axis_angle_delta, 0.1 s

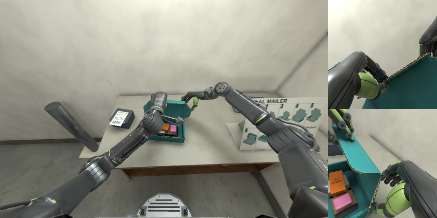R 577 -133 976, -19 41 -89, 82 57 9, 51, tips 13 13 124, 21 79 125, 4 79 125, -13 79 121, -28 81 110. L 556 -2 1042, 68 -9 -73, -72 9 -68, 0, tips 15 -39 123, 20 -53 126, 4 -53 124, -13 -52 122, -27 -50 110. Base. Head 0 46. Camera 103 -2 1449, 70 0 -72, 0 -100 0

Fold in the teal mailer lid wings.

right position: -0.3 1.0 0.3; rotation: -0.10 -0.99 -0.05 0.8; gripper: 5.0; thumb: 0.6 0.1 0.0; index: 0.0 0.0 -0.1
left position: 0.1 0.0 -1.0; rotation: 0.06 0.98 0.21 1.6; gripper: 0.0; thumb: 0.4 -2.3 -1.1; index: -0.1 1.8 -0.7; middle: 0.0 0.5 -0.2; ring: 0.1 0.6 -0.3; little: 0.0 -0.1 0.0
base: 0.0 0.0 0.0
head: 0.1 0.0
